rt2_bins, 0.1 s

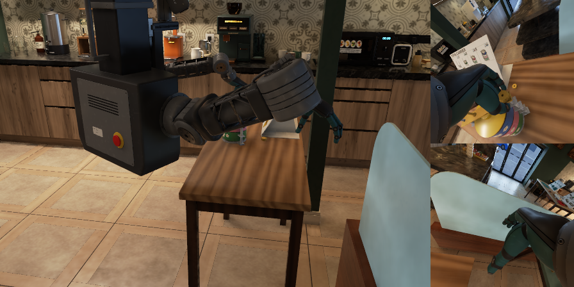R 362 -445 1054, 14 5 -99, 26 -96 -1, 96, tips 15 -12 123, 21 106 124, 4 106 125, -13 107 122. L 671 69 978, 0 1 -100, -92 38 0, 32, tips 15 -23 124, 23 -70 125, 6 -70 125, -10 -41 59. Base. Camera -628 -878 1438, 70 60 -38, 65 -76 0

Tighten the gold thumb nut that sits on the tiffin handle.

0 128 128 128 128 128 128 0 128 128 128 128 128 128 128 128 128 128 128 128 128 128 128 128 128 169 170 128 128 128 128 128 128 128 128 128 128 128 129 128 128 128
